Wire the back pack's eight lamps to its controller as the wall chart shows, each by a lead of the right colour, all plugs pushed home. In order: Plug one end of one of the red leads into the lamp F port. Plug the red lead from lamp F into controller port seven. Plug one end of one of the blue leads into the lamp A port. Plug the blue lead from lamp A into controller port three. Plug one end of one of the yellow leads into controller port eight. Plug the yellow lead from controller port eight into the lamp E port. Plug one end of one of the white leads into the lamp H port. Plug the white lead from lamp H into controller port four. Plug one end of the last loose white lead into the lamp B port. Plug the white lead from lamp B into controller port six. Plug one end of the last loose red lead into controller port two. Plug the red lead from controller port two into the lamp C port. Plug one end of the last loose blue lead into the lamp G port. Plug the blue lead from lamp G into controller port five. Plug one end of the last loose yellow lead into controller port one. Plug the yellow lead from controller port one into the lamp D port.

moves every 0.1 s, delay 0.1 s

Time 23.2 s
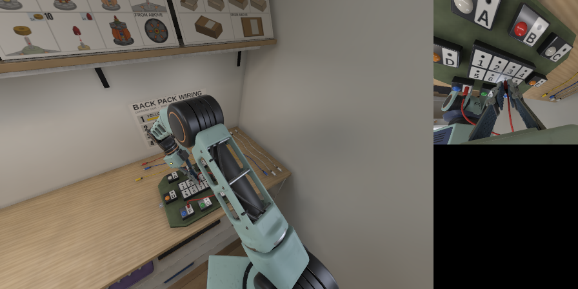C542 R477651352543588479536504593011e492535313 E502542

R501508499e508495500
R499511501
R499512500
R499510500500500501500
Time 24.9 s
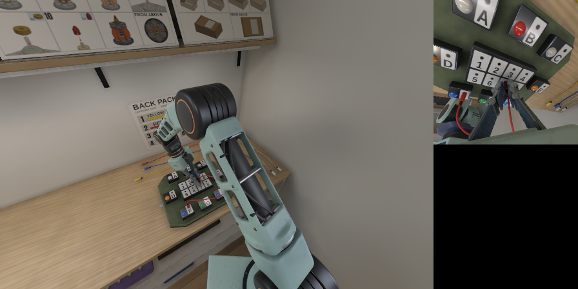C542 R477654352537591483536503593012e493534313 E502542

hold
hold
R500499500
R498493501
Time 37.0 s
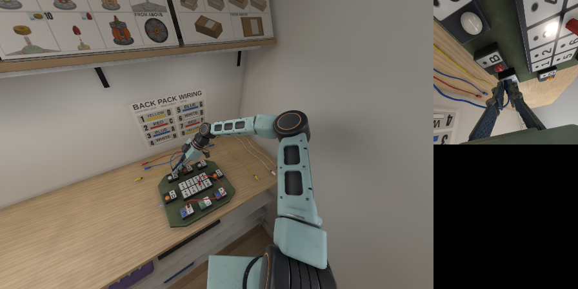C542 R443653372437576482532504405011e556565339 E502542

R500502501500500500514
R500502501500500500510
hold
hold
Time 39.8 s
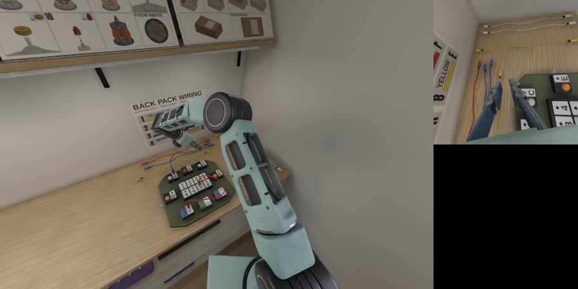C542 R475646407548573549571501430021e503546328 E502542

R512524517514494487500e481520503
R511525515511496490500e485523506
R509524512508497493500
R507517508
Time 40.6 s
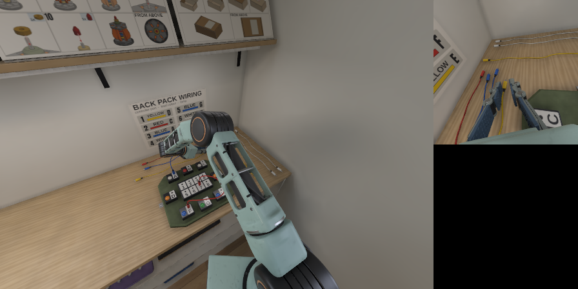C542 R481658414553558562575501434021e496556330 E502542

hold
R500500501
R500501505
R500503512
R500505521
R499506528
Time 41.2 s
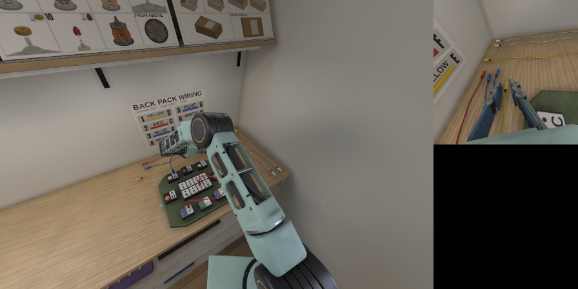C542 R481659419554558561575500434021e496560332 E502542

R499507532501500500500
R500507534501500500500
R500507532
R500507528
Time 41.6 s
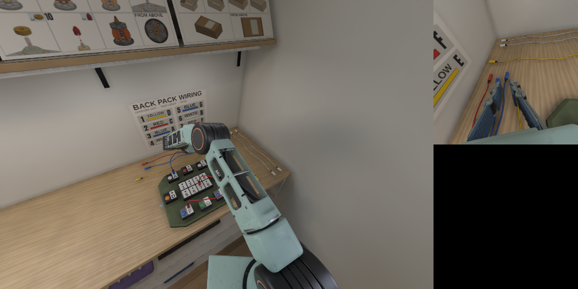C542 R481662433554558561574500433021e494573335 E502542

R500509519
R500510511
R500508505
R500505502
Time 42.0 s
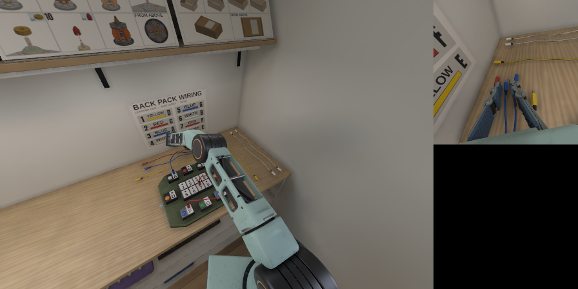C542 R481666439554558561575500433021e493581336 E502542

R501502501
R501501500500500500500
R500500500
hold
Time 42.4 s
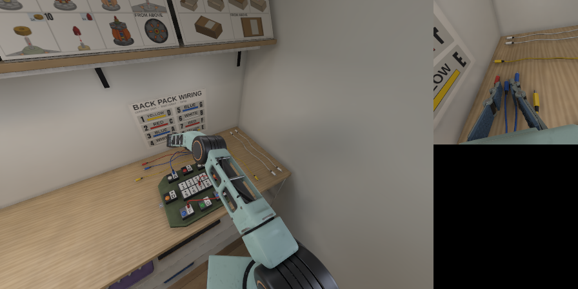C542 R481667439554558561575501434021e493581336 E502542

hold
hold
R500500500500500500479
hold
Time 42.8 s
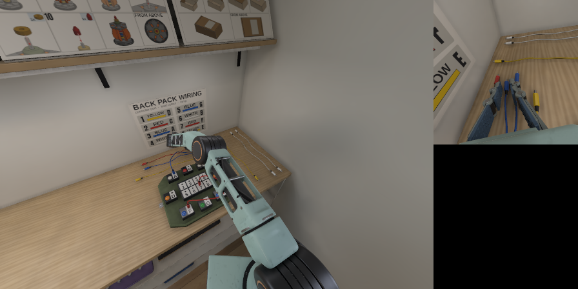C542 R481667439554558561575501434021e493581336 E502542

hold
hold
hold
hold
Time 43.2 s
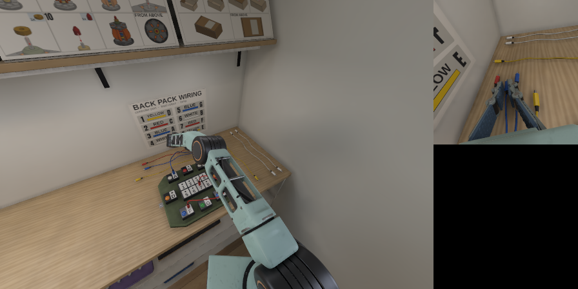C542 R481667439554558561575501434012e493581336 E502542

hold
R500496500
R500490499
R500479495497500503500e512476501
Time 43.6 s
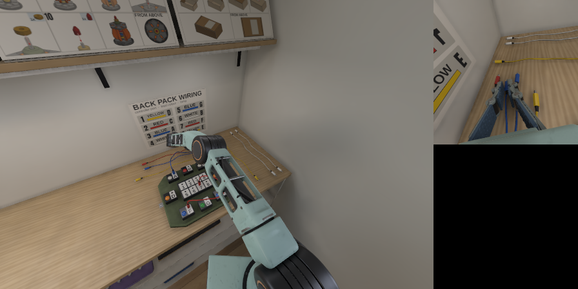C542 R481664439554558561575501434011e493580336 E502542

R500471489494500507500
R500469481490500511500
R499472475487500515500
R499476472485499517500
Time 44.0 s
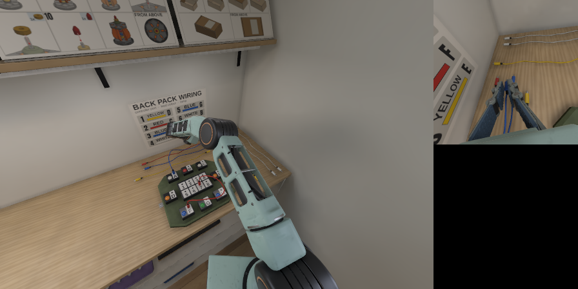C542 R480653431543572554575504434011e504560336 E502542

R500481470484499518500
R499486469484498518500
R498488469483498519500
R498489468483498518500e545487499
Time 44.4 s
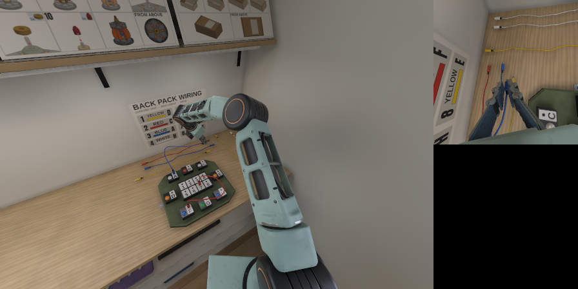C542 R479646417520591536575509435011e522546333 E502542

R498491468483497518500
R498492468483497518500
R498492468483497519500
R497494467483497519500
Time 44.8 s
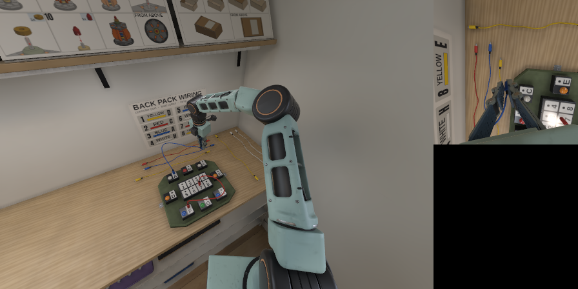C542 R477641402493599514575514435011e541544332 E502542

R497495466484496518500
R497497465484496518500
R497499463483496518500
R497502461484495518500
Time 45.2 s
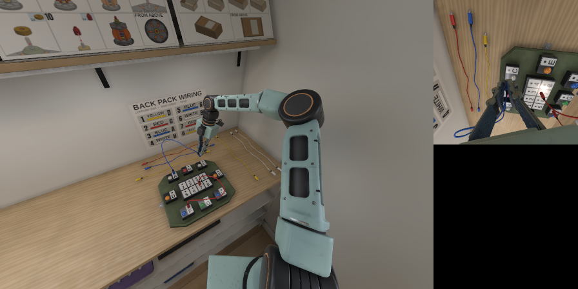C542 R475639386467594490574519436011e557549332 E502542

R496504461485496516500
R496508463488497513500e529526501
R496511467490497511500e525524500
R498513475493498508500e517518500
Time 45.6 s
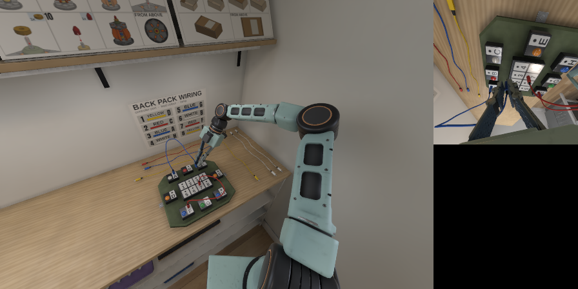C542 R473641370450582473573523436011e570558332 E502542

R498514483496499504500e510514501
R499515491498499502500e505511502
R500514497
R500511499
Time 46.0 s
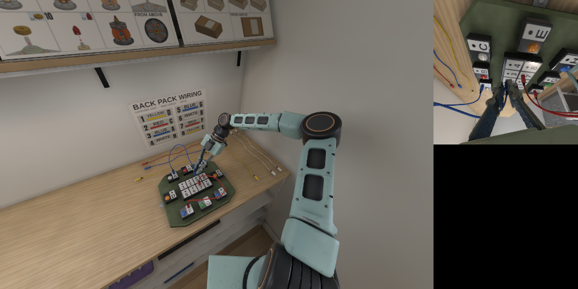C542 R473647365447579469573524436011e572563332 E502542

R500507500
R500503500
hold
R500500500
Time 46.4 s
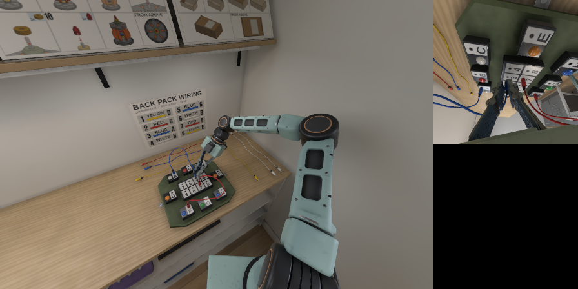C542 R473649365447579469573523436011e572564333 E502542

hold
hold
R500502500499500499500
R500505500499500498500
R499508501498500497500
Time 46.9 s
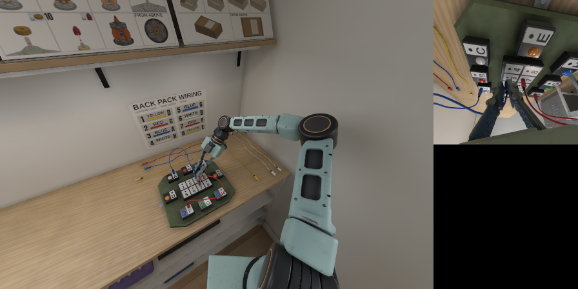C542 R473650365448579468573522436011e571564333 E502542

R499509501497500496500
R500511501496501494500
R500513501495501493500
R500511501497500495500
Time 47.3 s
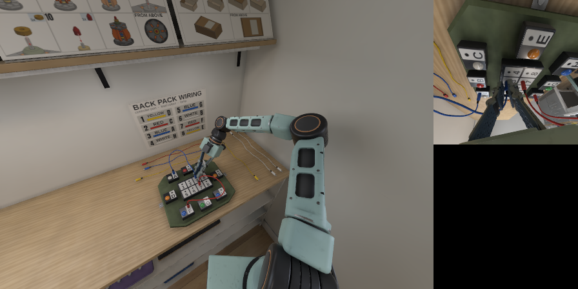C542 R472654366454580463574512434011e565566337 E502542

hold
R500504500
R499502500
hold
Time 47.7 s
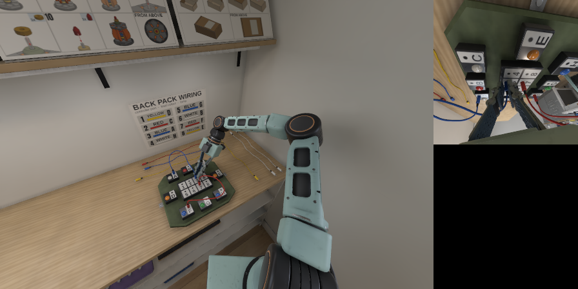C542 R473654366455581462575510434011e564565337 E502542

R499501500
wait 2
R499500500
R499499500
hold
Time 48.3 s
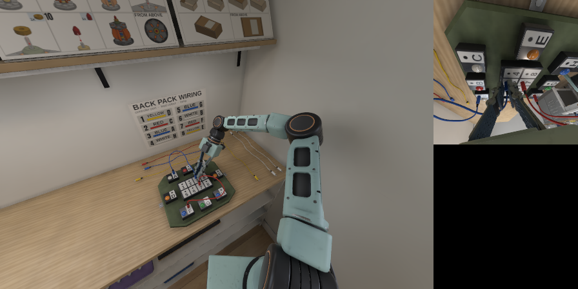C542 R473654365456581462575510434011e564565337 E502542

hold
R500501500
R500502500500500500515
R500503500500500500510
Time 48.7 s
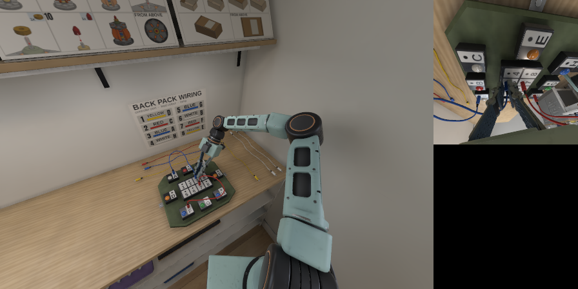C542 R473654366456581462575510434014e564565337 E502542

hold
hold
R500499500
R501494501
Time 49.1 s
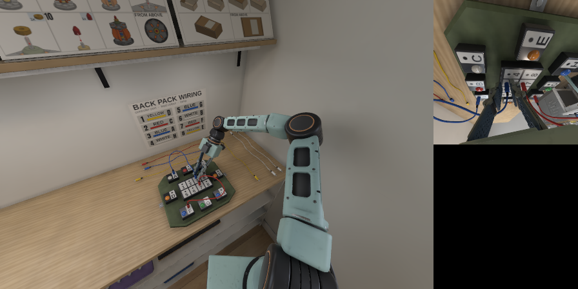C542 R473654365456581462575510434021e564565337 E502542

R503487503
R507480506
R511474508500499500500
R515467511501497500500
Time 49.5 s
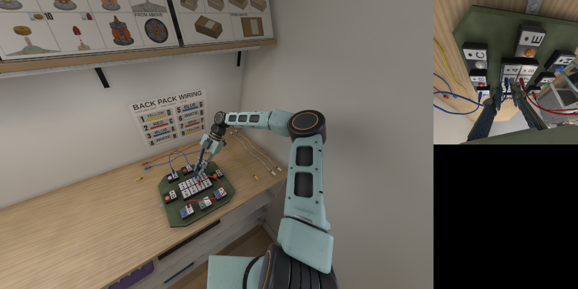C542 R475646368456581462575510435021e565561335 E502542

R519461513502496500500
R522458515503494501500
R524458518505492500500
R523463522508490499500
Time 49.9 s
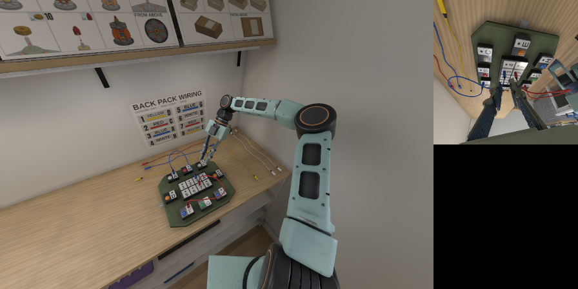C542 R486626375460584464581515444021e566554332 E502542

R521468526511488498500
R519479528513488496500e490493500
R517489530516489495500
R515498530517490495500
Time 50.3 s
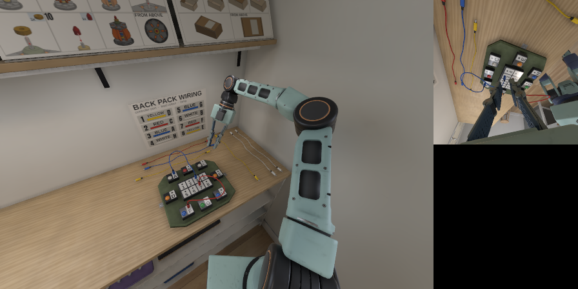C542 R494619386468591474589520460021e562550331 E502542

R512503529518490494500
R510508528518490494500
R508510527518490494500
R508511526518491494500
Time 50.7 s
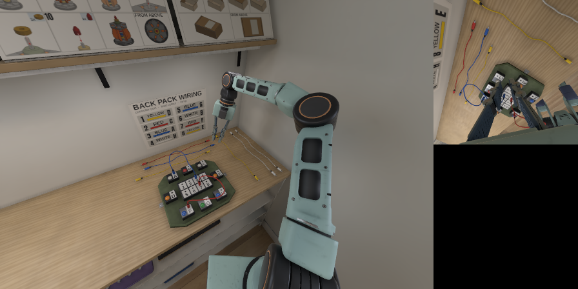C542 R499622398479598495596519479021e561547330 E502542

R506511526519491495500
R506513526519490496500
R506513525519490496500e511497493
R506514525519491497500
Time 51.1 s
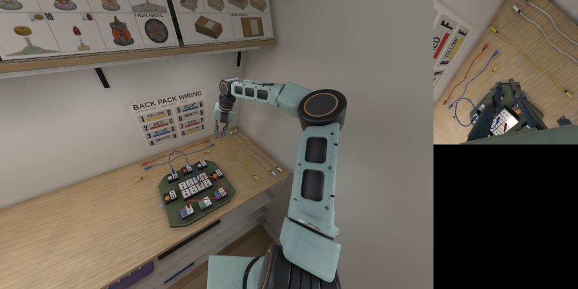C542 R503627410485597519599515499021e564545327 E502542

R505515525520490498500
R505517526520490499500
R505518525520490500500
R505519526520489501500
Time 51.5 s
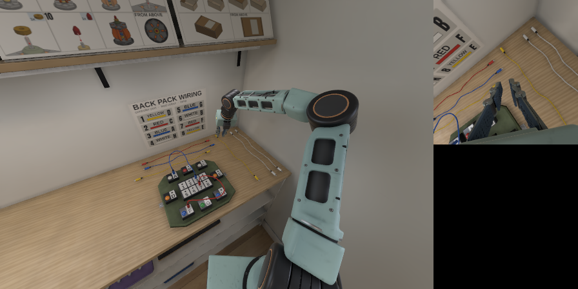C542 R505635422483588544598510517021e568545325 E502542

R505520526520489501500
R506522526519489502500e512513502
R505524526518489503500e512519505
R504527526517489504500e514529509
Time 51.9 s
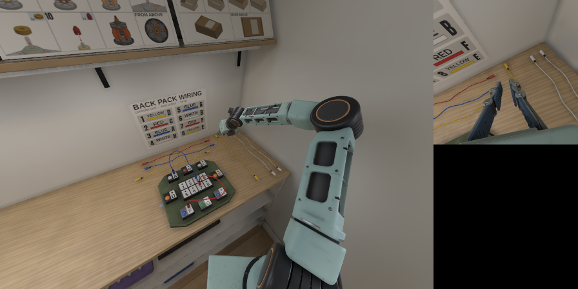C542 R507644435472572564593504536021e573550326 E502542

R501529524515490504500e522546510
R500528520512492504500e524554509
R500524517508495503500e519550506
R499516511505498502500e510534504
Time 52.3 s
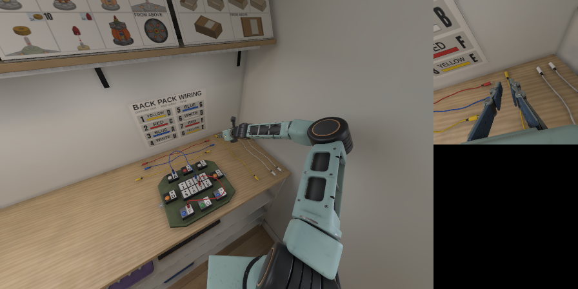C542 R507656444461558571588501548021e580569330 E502542

R499510505e504520503
R499504501e502509501
R501502500500500500500e501502500
Re501501500
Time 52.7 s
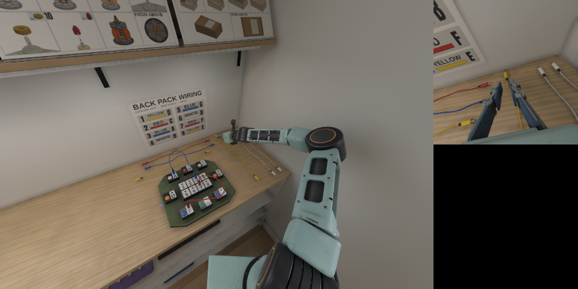C542 R507658445460557572588501548021e581574331 E502542

R500500501
hold
hold
R498502504
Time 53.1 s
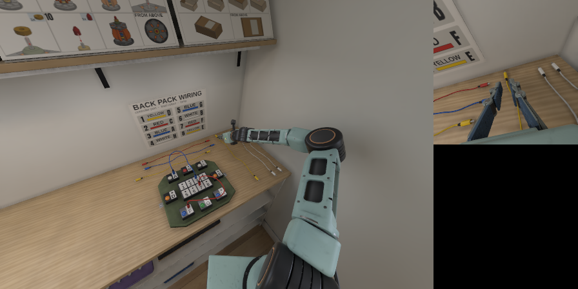C542 R507658445460557572588501548021e581574331 E502542

R495504509
R491508516
R490510521500499500500
R489511522
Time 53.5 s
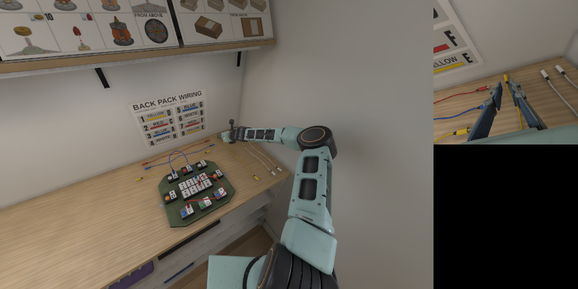C542 R504661452460558571587501549021e573574336 E502542

R489510521500499500500
R492510516
R495509510
R498510505
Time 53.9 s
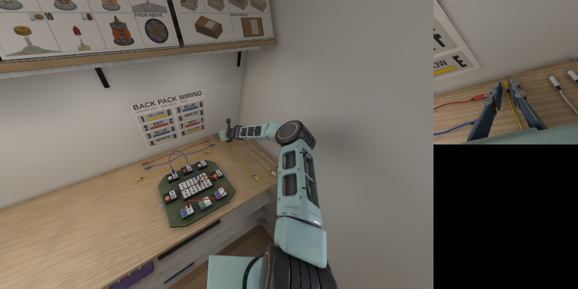C542 R500665458459557571587501550021e561575341 E502542

R499507503
R499503502
R500501500
hold
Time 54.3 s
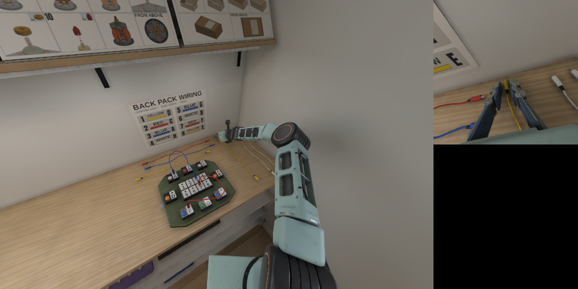C542 R500667459459557571587501550021e560576341 E502542

R500500500500500500479
hold
R500500500
hold
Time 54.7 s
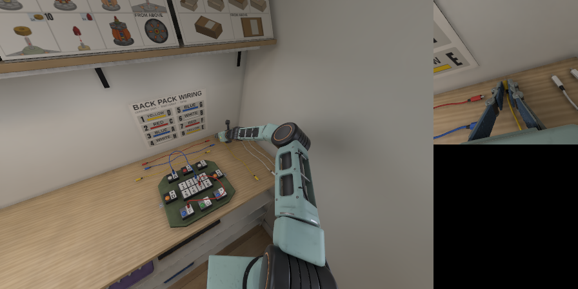C542 R500667459459557571587501550012e560576341 E502542

hold
hold
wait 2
R500495500
R500489499
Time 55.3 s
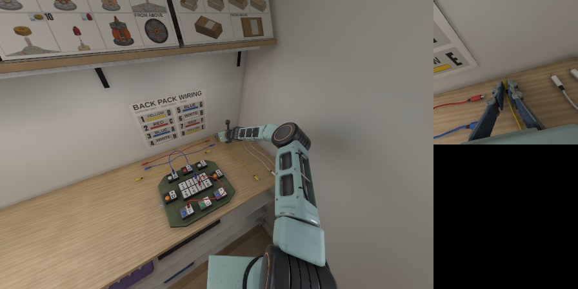C542 R500667459459557571587501550011e560576341 E502542

R499479492498503499500
R498471485496506498500
R498468474493511497500
R497469465490515496500e492452484
